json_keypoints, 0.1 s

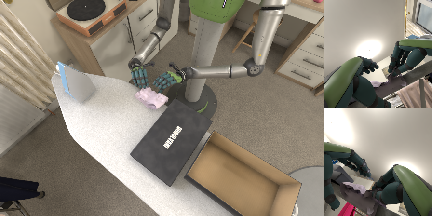R 533 -110 902, 67 73 -17, 6 17 98, 0, tips 15 39 125, 22 51 126, 4 48 126, -13 47 121, -28 49 110. L 506 -58 884, 93 -27 -24, -23 5 -97, 88, tips 14 5 124, 21 -98 125, 4 -98 125, -12 -99 121, -27 -98 106. Camera 900 217 1588, -39 -25 -89, -51 86 -2
{"right": {"points": [452.9, -197.0, 922.6, 532.1, -111.5, 892.4, 533.3, -108.0, 912.1], "thumb": [15.1, 38.6, 125.3], "index": [21.9, 51.0, 125.9], "middle": [4.0, 47.9, 125.8], "ring": [-12.7, 46.7, 121.4], "little": [-28.1, 48.7, 109.5]}, "left": {"points": [393.6, -25.1, 912.8, 493.0, -55.3, 832.0, 518.1, -60.3, 937.0], "thumb": [14.4, 4.7, 124.1], "index": [21.3, -98.4, 125.5], "middle": [3.9, -98.4, 125.2], "ring": [-12.2, -99.3, 121.4], "little": [-27.3, -97.6, 105.8]}}

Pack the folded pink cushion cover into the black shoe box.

{"right": {"points": [452.9, -197.1, 922.5, 532.2, -111.6, 892.3, 533.4, -108.1, 911.9], "thumb": [16.3, 55.9, 119.2], "index": [20.2, 40.2, 121.9], "middle": [4.9, 43.0, 122.9], "ring": [-12.7, 46.6, 121.4], "little": [-27.9, 49.2, 109.5]}, "left": {"points": [422.7, -31.7, 913.0, 522.6, -62.2, 834.5, 546.7, -66.7, 934.9], "thumb": [15.4, 0.7, 124.6], "index": [21.3, -95.9, 125.5], "middle": [3.9, -96.4, 125.2], "ring": [-12.2, -96.3, 121.4], "little": [-27.3, -96.6, 105.8]}}
